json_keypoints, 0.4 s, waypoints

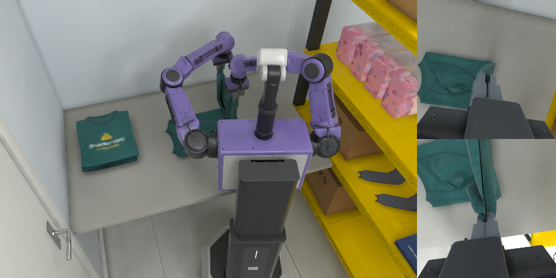R 407 75 303, 10 3 -99, 28 -96 0, 5. L 626 138 304, 29 8 -96, 28 -96 0, 7. Base. Camera -840 217 1423, 67 -1 -75, -2 -100 0
{"right": {"points": [395.2, 71.3, 422.7, 403.8, 86.8, 303.4, 410.9, 62.9, 303.4]}, "left": {"points": [591.6, 129.0, 418.8, 629.6, 125.6, 304.2, 622.1, 151.3, 304.1]}, "base": [0.0, 0.0, 0.000]}

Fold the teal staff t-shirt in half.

{"right": {"points": [394.3, 69.9, 421.9, 402.8, 86.9, 302.7, 410.3, 61.4, 302.5]}, "left": {"points": [590.8, 128.7, 418.2, 628.3, 126.1, 303.5, 621.0, 151.0, 303.5]}}
